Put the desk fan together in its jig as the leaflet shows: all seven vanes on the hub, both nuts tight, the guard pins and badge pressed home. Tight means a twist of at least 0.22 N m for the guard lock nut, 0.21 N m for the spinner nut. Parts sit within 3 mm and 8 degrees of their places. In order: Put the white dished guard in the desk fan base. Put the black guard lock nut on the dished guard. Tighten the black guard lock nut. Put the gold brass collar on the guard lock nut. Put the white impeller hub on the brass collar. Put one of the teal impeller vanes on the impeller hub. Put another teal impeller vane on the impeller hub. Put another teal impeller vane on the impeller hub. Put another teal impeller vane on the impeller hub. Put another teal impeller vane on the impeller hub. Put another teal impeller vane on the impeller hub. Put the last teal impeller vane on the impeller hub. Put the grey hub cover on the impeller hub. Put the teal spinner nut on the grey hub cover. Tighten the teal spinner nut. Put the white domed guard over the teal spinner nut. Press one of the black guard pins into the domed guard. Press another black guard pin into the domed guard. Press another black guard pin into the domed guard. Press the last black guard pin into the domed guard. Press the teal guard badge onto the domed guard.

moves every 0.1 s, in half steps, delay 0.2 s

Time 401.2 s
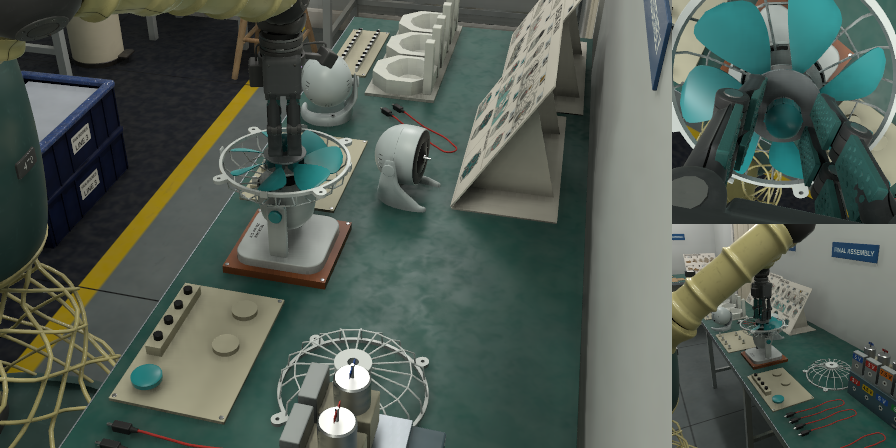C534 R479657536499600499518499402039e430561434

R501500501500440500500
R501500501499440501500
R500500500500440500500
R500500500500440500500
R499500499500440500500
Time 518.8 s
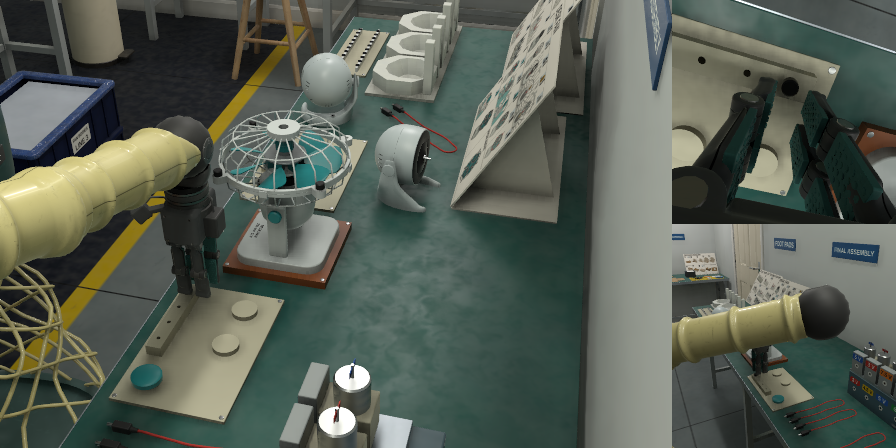C534 R446699500500600500527500596024e408606392

R500508500
R500504500
R501502501
hold
hold
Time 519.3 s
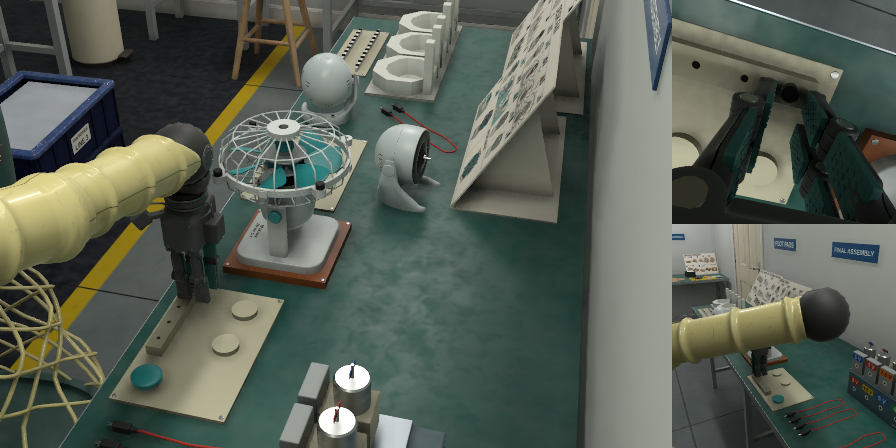C534 R446701500500600500527500596024e408607392

hold
R499500499500500500493
R499500499500500500486
hold
R500500500500500500493
R500500500500500500493
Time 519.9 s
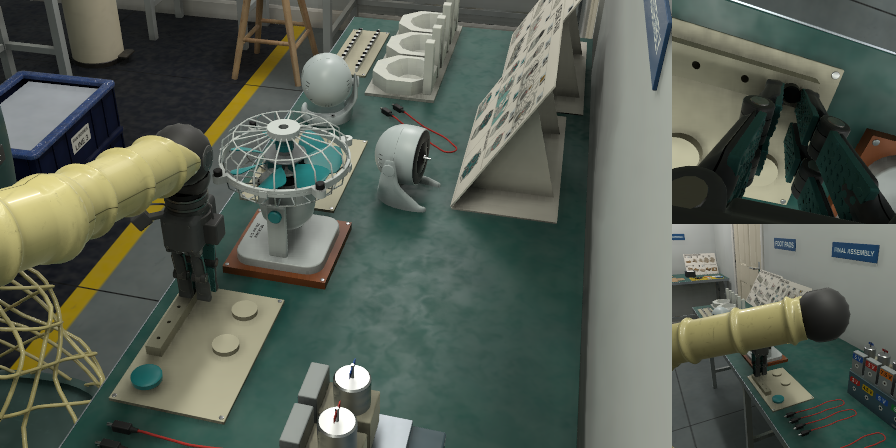C534 R446701500500600500527500596013e408607392

R499500501500500500494
hold
hold
R500500500
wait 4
R500498500
R500494500
R499492501
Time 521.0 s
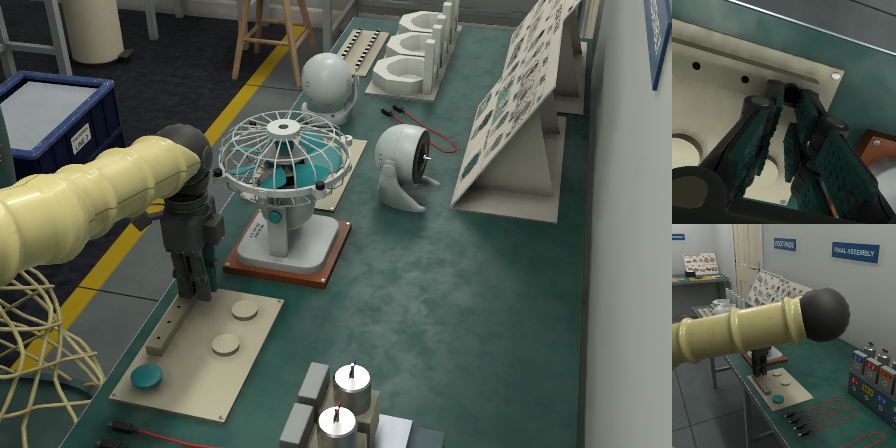C534 R445701500500600500527500596013e408607392

R500490503
R501488501
R500488500
R499490501
R499490501
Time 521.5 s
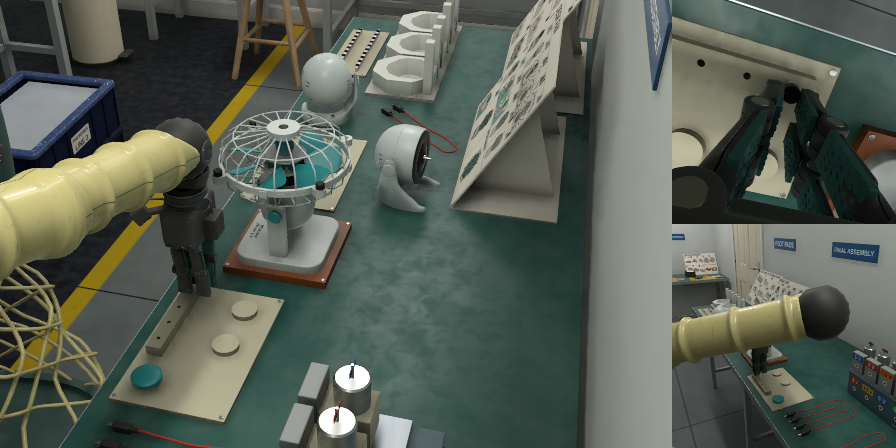C534 R446698500500600500527500596013e407605391

R500488500
R500488500
R500488500
R501488501
R501488501
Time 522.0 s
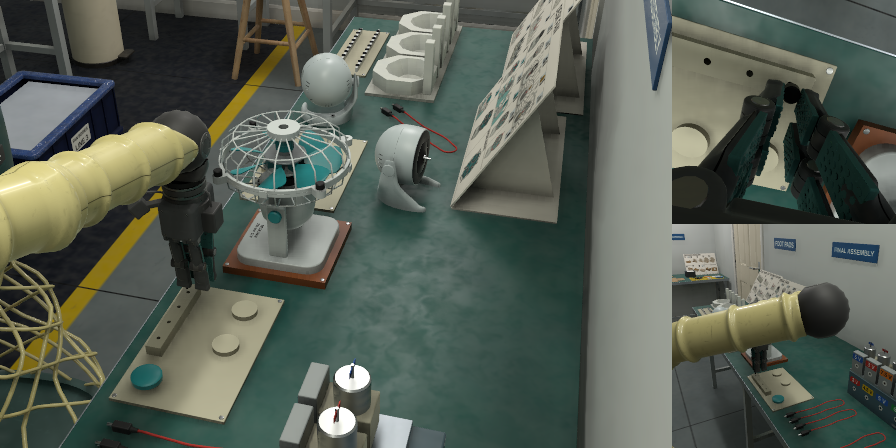C534 R445695500500600500527500596013e406604391

R500488500
hold
hold
hold
hold
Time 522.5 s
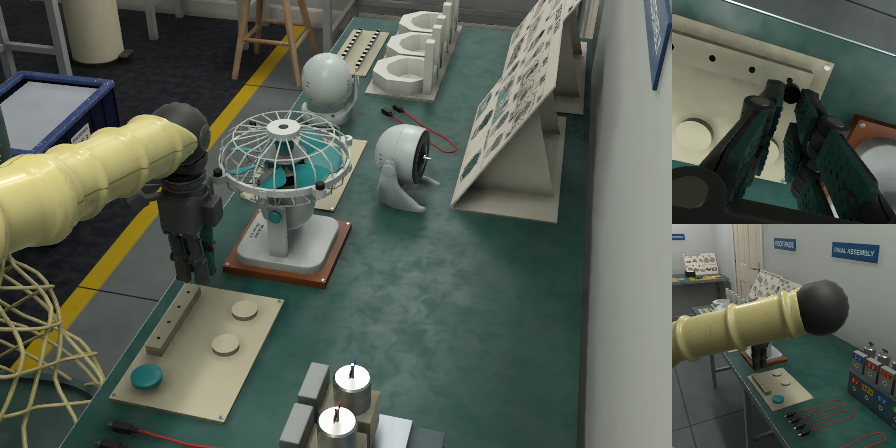C534 R446693500500600500527500596013e406602391

R500488503
R500474503
R500460503e492488497
R501448501
R503436500500498500500
R506426500
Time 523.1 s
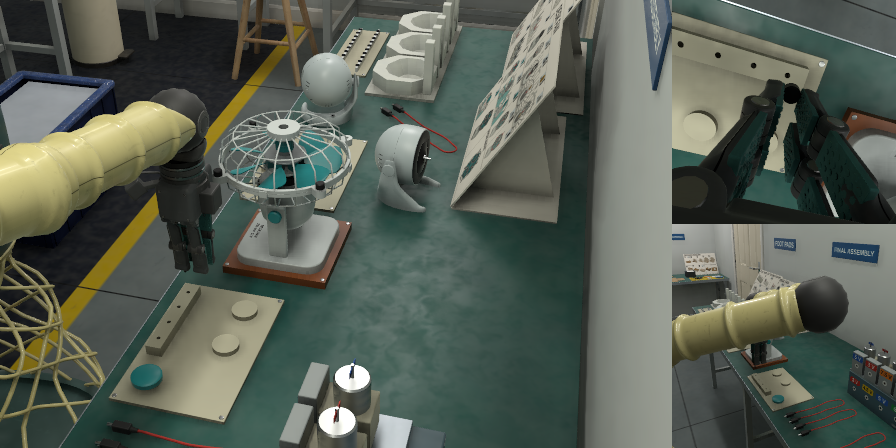C534 R446685500500600500527500596013e404599391

R506414500499496501500
R503404500499496501500
R504400504500494500500e481464503
R507398507500494500500e487466506
R507404505500494503500
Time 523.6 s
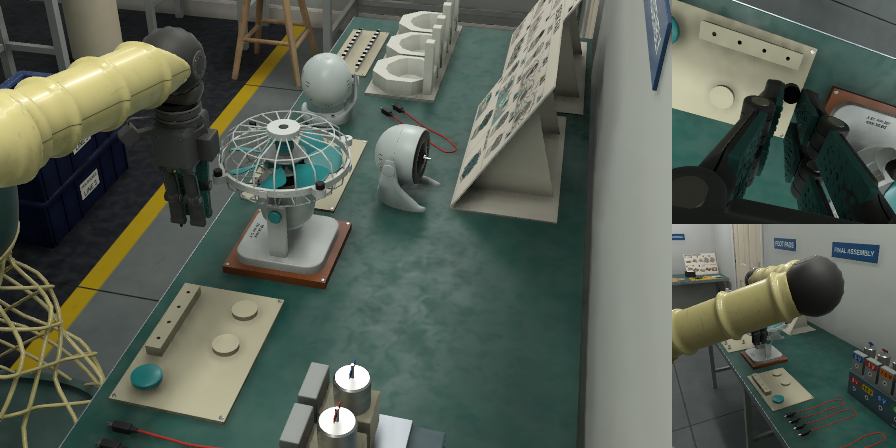C534 R447663500500600500524500597013e399590391

R510414508500494503500
R525434521500492500500
R544458536499488499500
R561480552499486501500
R571494563500486500500
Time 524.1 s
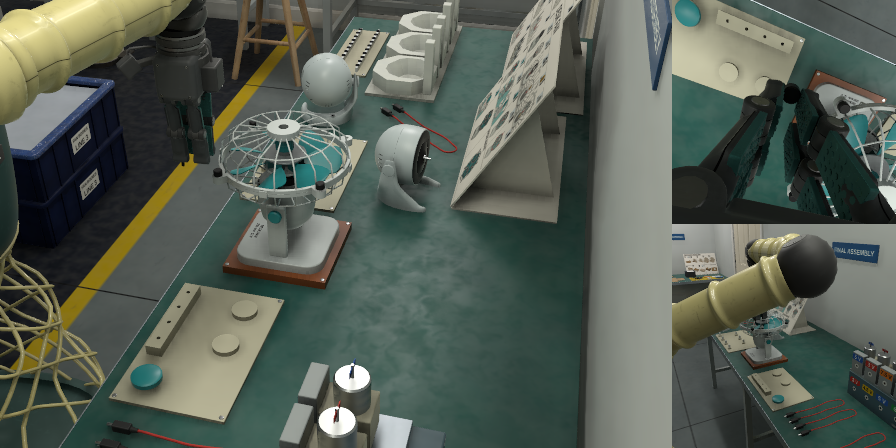C534 R451640504500600500517500599013e398581394

R575498564500484497500
R575498562500484497500
R575498564501484499500
R575502567501484499500
R578504567500484497500
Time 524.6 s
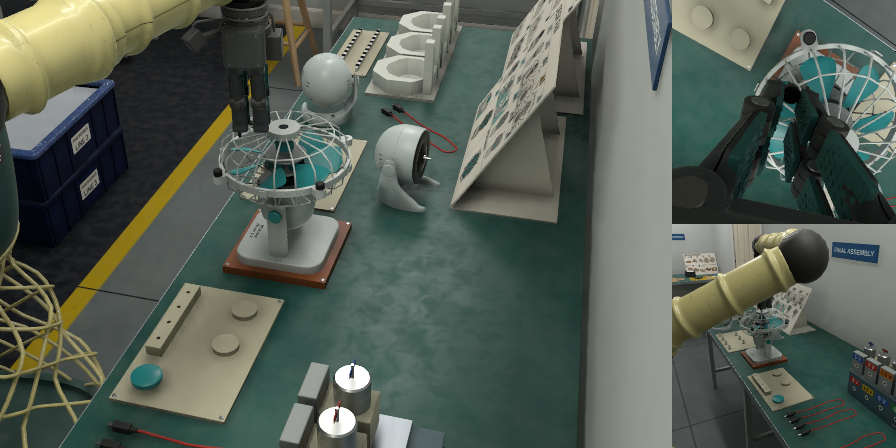C534 R471638520499600500502500600013e413579412

R579504566500484497500
R576504566500484497500
R575504564500484497500
R572502564500484497500
R569504561500486497500
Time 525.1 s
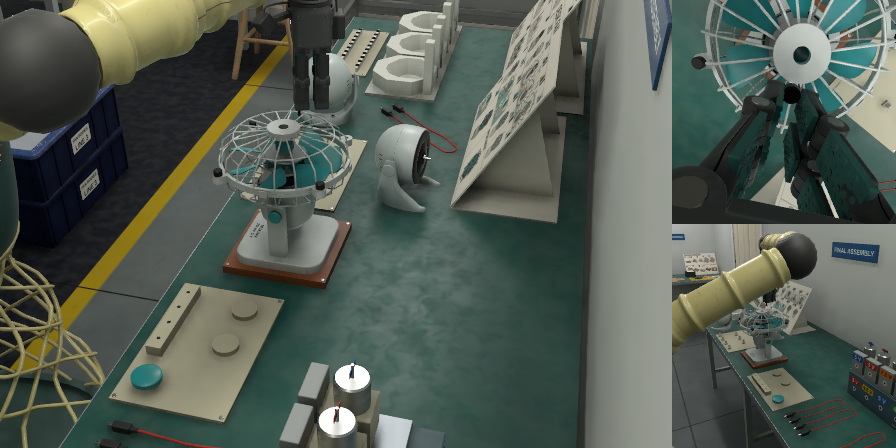C534 R492639538499600500486500599013e429582434

R557518551500488497500
R541536536501492499500
R525546518501496499500
R511550506
R503540500
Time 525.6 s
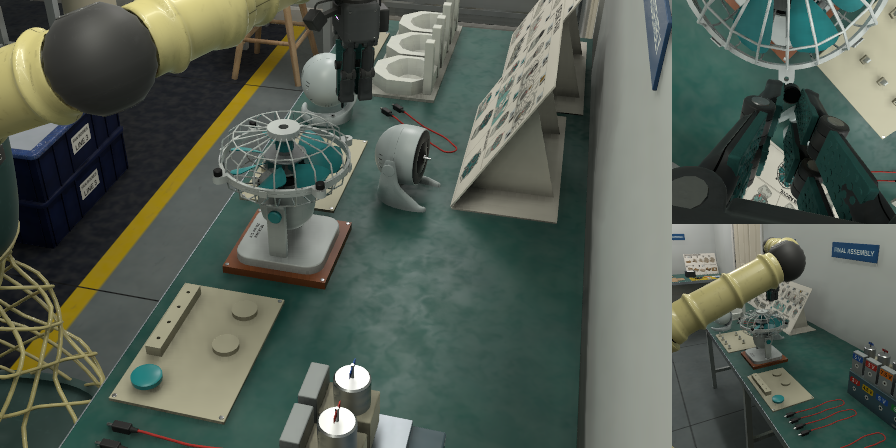C534 R507644552499600500476500597013e438587452

R501528499
R501514499
hold
hold
hold
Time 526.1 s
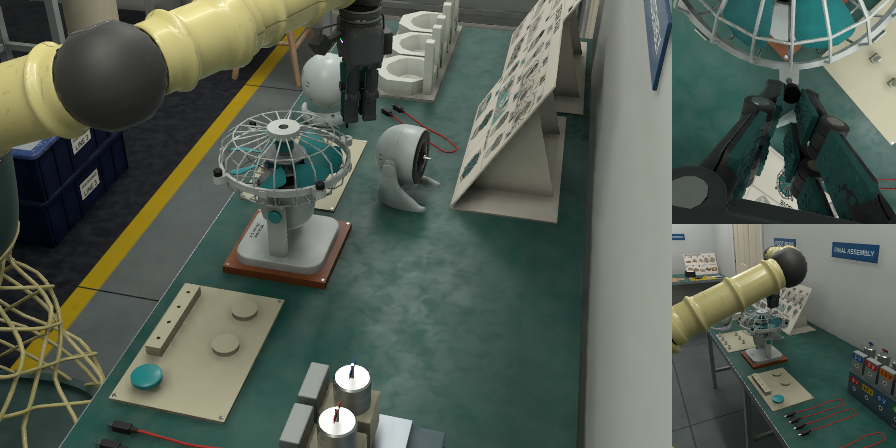C534 R508652552499600500475500597013e440592453

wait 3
R499502501
R499506501
R499510501
R500510503
R500510500
R500510500
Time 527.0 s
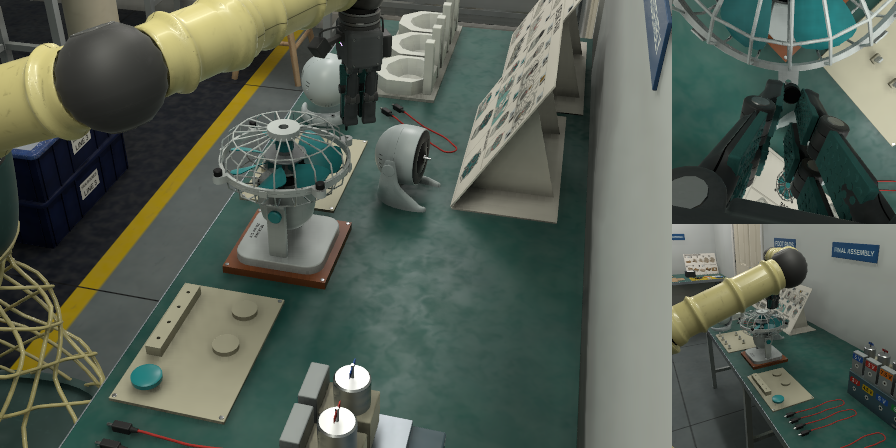C534 R508653552499600500475500597013e441592453

R499508499
R499506499
R500504500
hold
R499500501
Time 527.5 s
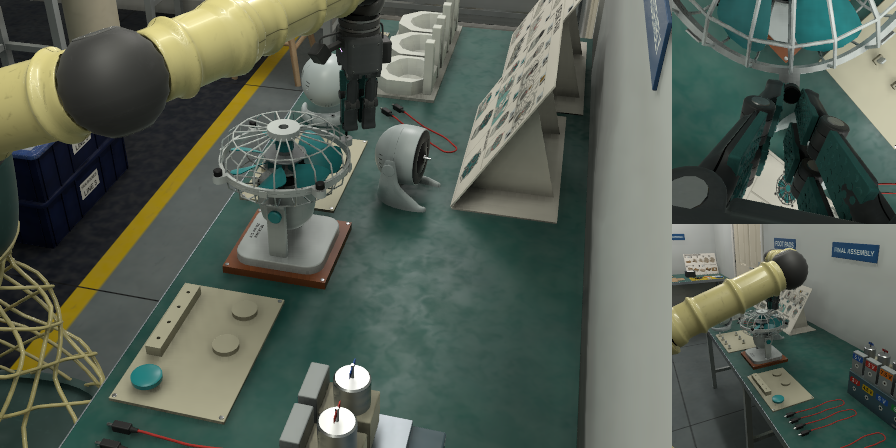C534 R508655552499600500475500597013e441593452

hold
hold
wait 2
R501500499
R504500499
R501502499
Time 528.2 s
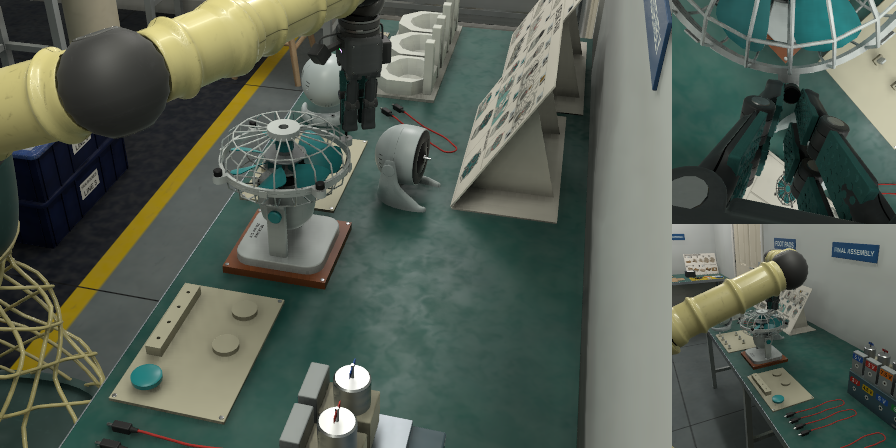C534 R508656552499600500475500597013e441593452

hold
R499502501
R500502500
R500504500
R499504501
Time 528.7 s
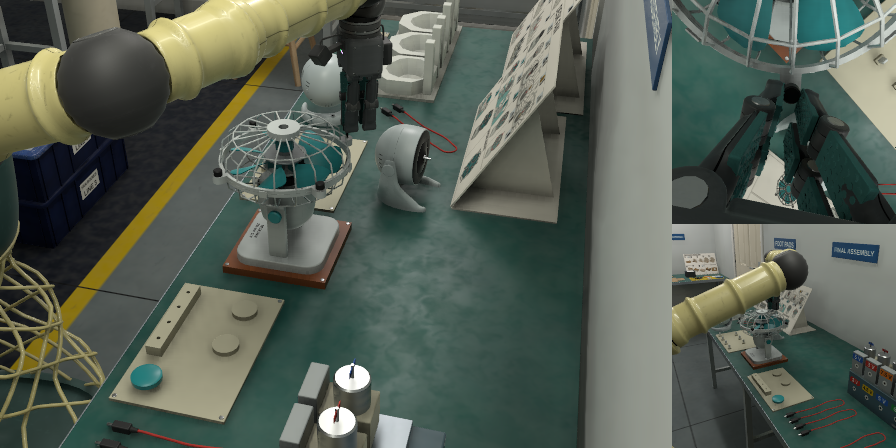C534 R508656552499600500475500597013e441594452

R499504501
R500504500
R501506501
R501508501
R501508501
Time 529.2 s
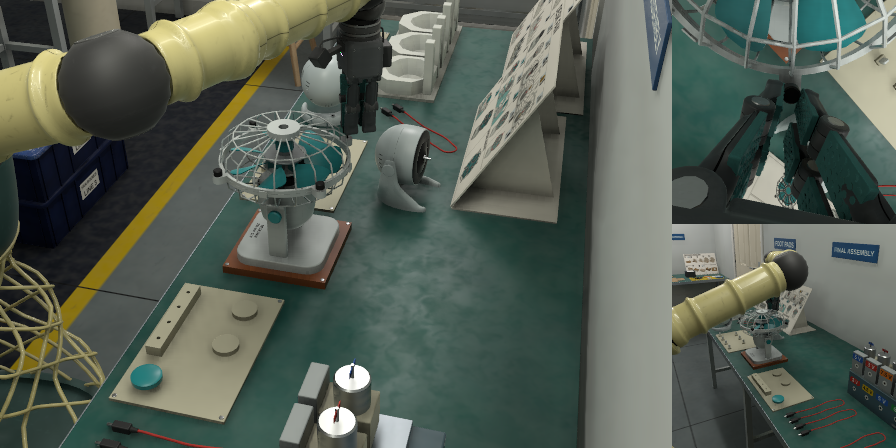C534 R508657552499600500475500597013e441594452

R501508501
R501506501
R501506501
R501508501
R500500500500500500500
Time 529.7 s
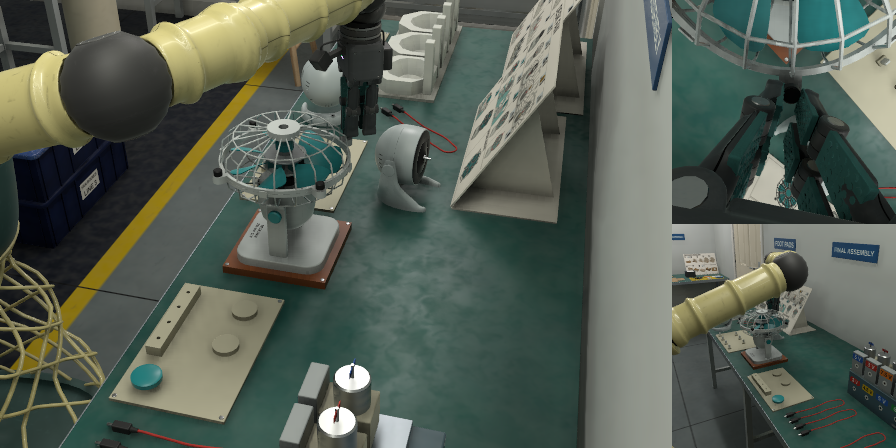C534 R508658552499600500475500597013e441595453

hold
hold
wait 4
R501500501500500497500
R501502501
hold
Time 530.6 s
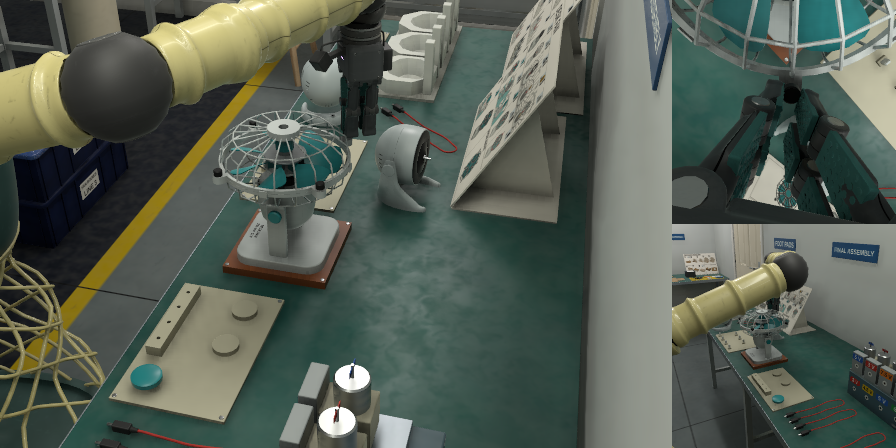C534 R508659552499600500475500597013e441595452

R501504501
R500506500
R500508500
R500510500
R501512501
R501512501
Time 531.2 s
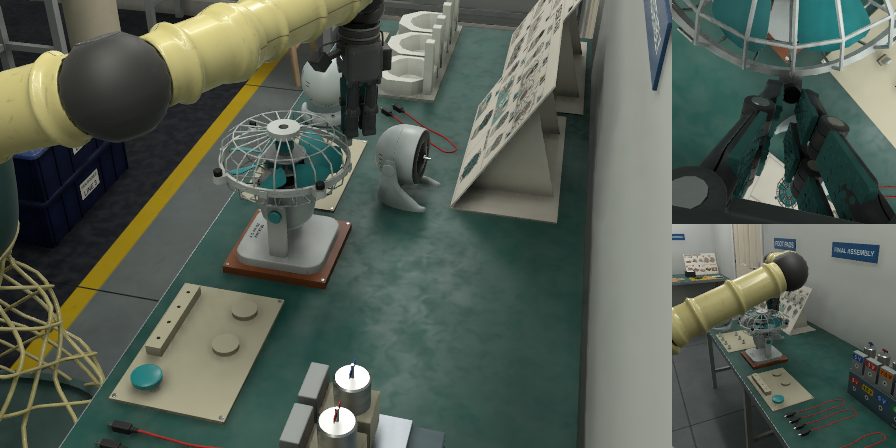C534 R508659552500600500475500597013e441595452

R501512501
R501510501
R501510501
R501510501
R501512501
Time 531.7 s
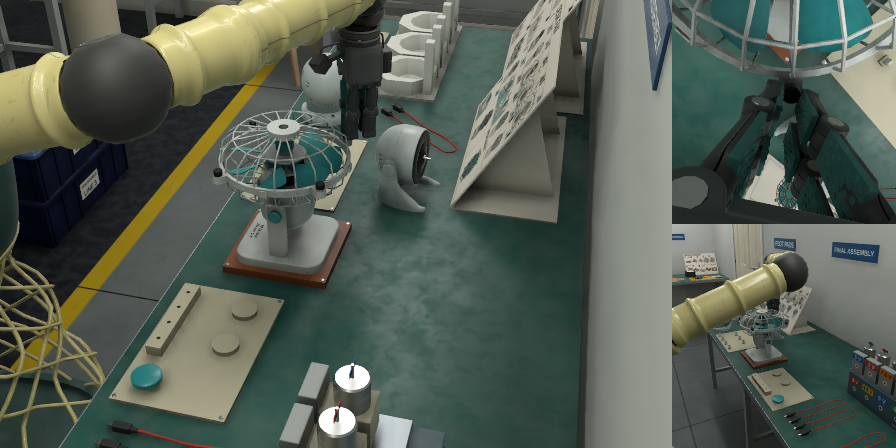C534 R508660552500600500475500597013e442595452

hold
R501514501
hold
R501516501
R501518501
hold
R503518500
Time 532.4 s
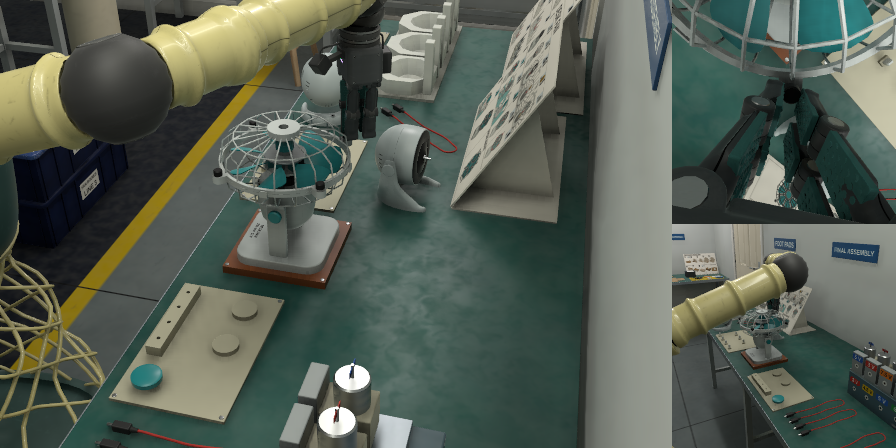C534 R508660552499600500475500597013e442595452

hold
hold
R503516500
R503512500
R503510500
R503506500
R503504500
R503502500
R501500501
R501496501
hold
R501494501
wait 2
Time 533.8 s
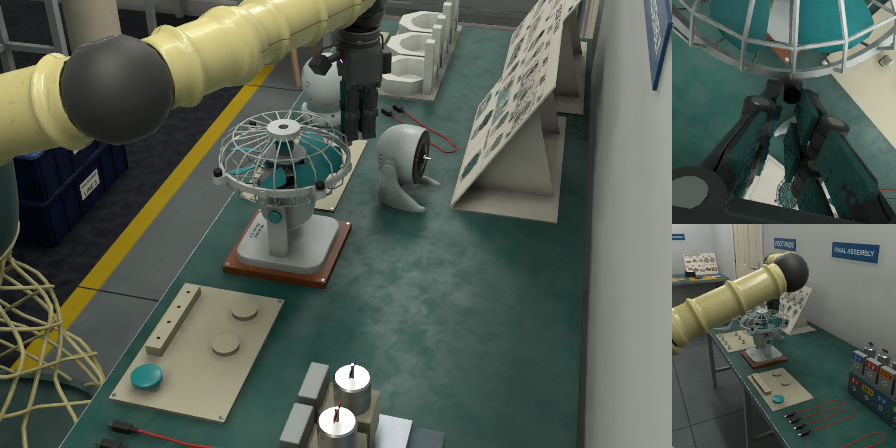C534 R508660552500600500475500597013e442595452

hold
hold
hold
R503496500500500500514
R503498500500500500510
R501500501
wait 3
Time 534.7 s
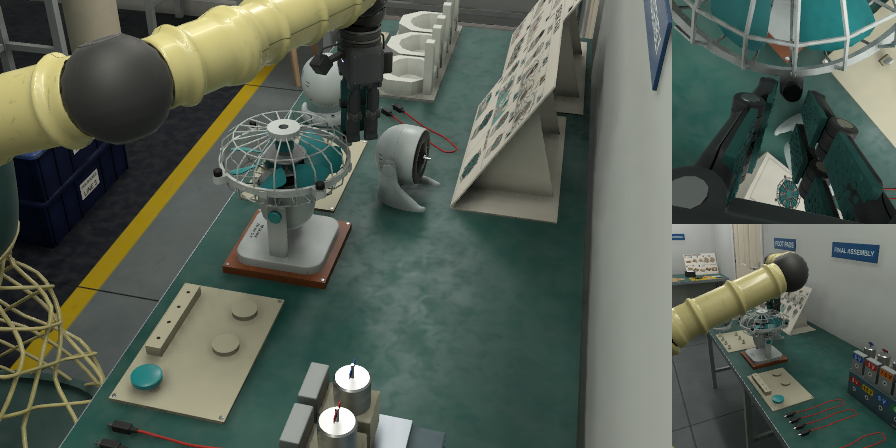C534 R509660552500600500475500597023e442595452

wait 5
R499500499
hold
R500500500
hold
R500498500
R500486500
R501472501
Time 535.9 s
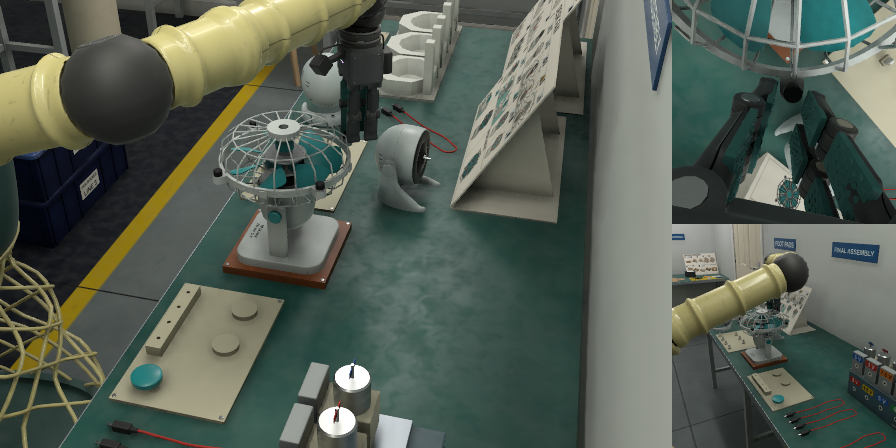C534 R509660552500600500475500597023e442595452

R500456503
R499444501
R495434494
R487434485500502500504
R472456463500506500500
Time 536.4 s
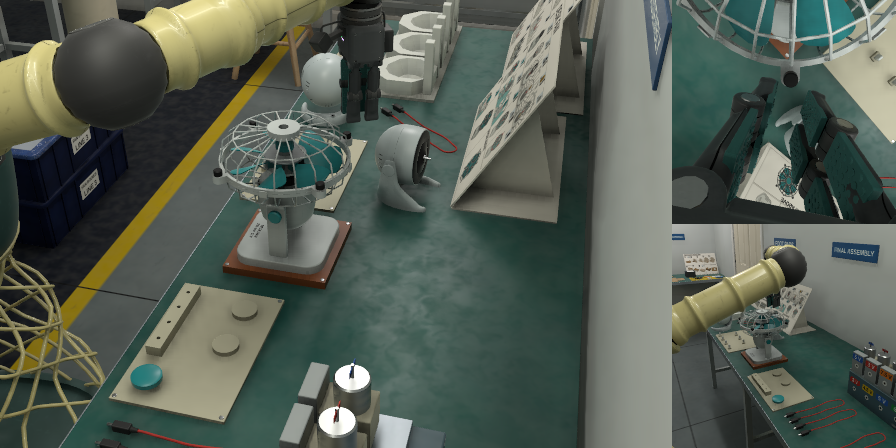C534 R508647552500600500475500597023e440589453

R456482443500510500507
R447496430500512500500
R441502429500512500503
R441504432501512501500
R441504432500514503504
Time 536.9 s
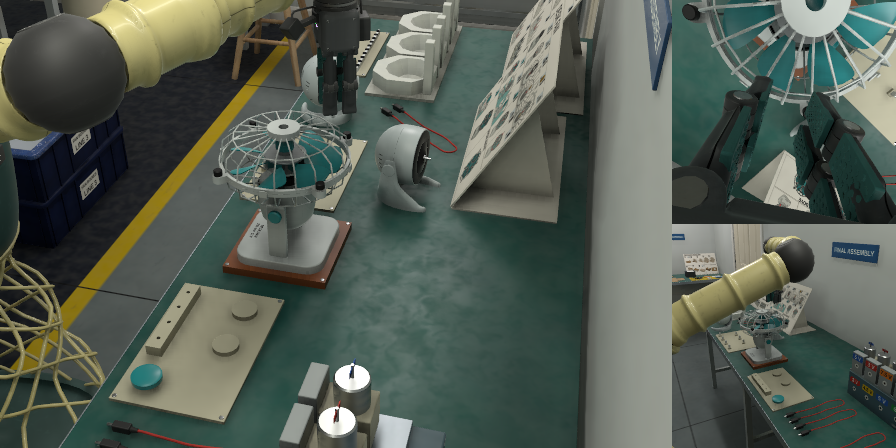C534 R496641537501600500484500599033e431584435

R438500429500514503500
R434498428499512501503
R435500426499512501500
R440504428500512503503
R444506427501512501500
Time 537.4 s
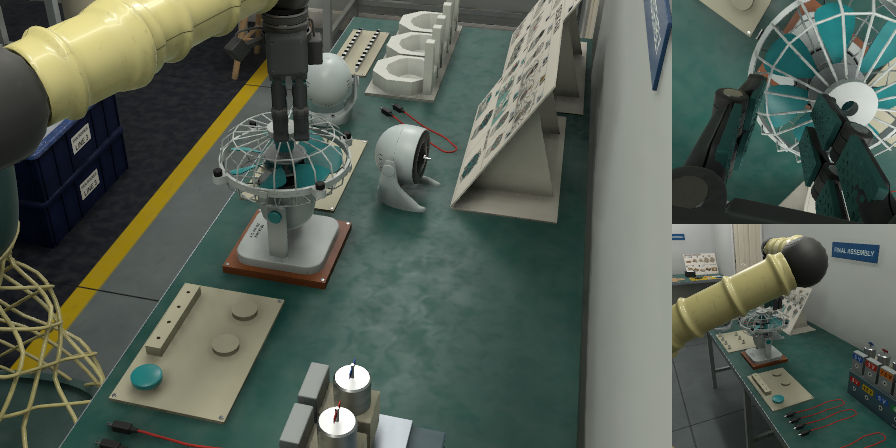C534 R479642517501600500496500600040e417583414

R443506425500514500504
R440506425499514501500
R438506426499512501503
R441506426499512501500
R441506424500512503503
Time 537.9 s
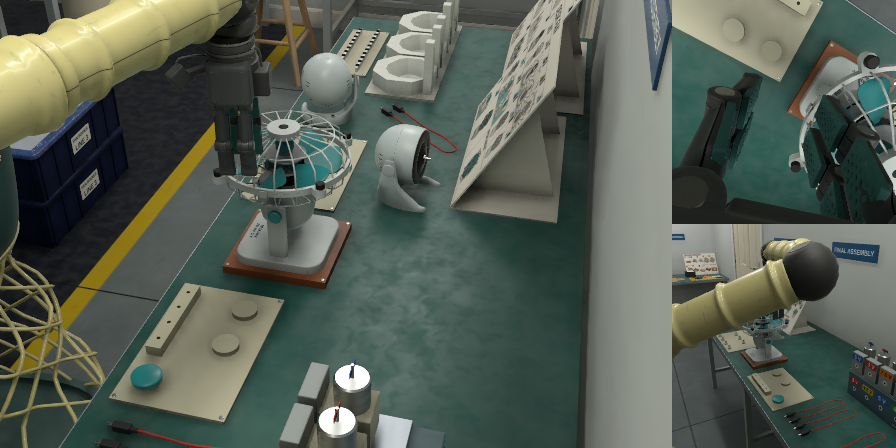C534 R463643497502600500508500600049e400585394

R442512428500512503500
R445522431499512501500
R453542440499510501500
R461560446499506501500
R467570449499506501500
